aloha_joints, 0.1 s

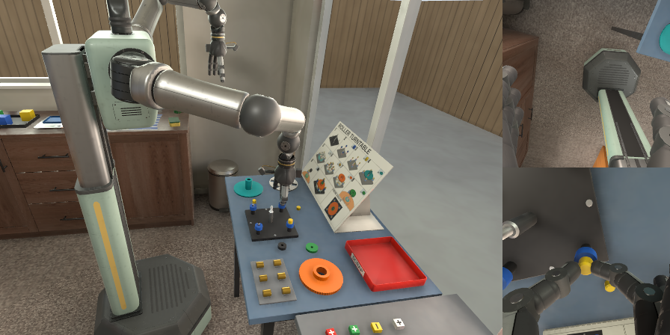R joints 82 44 -103 92 -72 -7 68, 525 -266 67, 0 -1 -100, 34 94 -1, 8, tips 0 -15 144, 23 86 142, 0 12 145, -23 78 145. L joints 152 47 -129 123 -79 38 -115, 419 270 416, 0 0 -100, 0 -100 0, 126, tips 0 76 145, 23 -74 147, 0 -74 147, -23 -74 147. Torso joints 802. Base. Camera 91 -1064 696, 31 82 -48, 94 -34 4
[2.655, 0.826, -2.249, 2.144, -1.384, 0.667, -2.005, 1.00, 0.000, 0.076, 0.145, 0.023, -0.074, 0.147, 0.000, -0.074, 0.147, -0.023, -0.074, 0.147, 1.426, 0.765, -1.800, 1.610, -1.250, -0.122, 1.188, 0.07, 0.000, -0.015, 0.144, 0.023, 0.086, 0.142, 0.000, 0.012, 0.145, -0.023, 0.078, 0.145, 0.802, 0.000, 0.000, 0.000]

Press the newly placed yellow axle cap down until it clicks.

[2.653, 0.822, -2.249, 2.139, -1.384, 0.669, -2.008, 1.00, 0.000, 0.076, 0.145, 0.023, -0.074, 0.147, 0.000, -0.074, 0.147, -0.023, -0.074, 0.147, 1.414, 0.761, -1.805, 1.598, -1.236, -0.123, 1.180, 0.00, 0.000, 0.003, 0.136, 0.023, 0.086, 0.142, 0.000, -0.014, 0.132, -0.023, 0.079, 0.145, 0.802, 0.000, 0.000, 0.000]
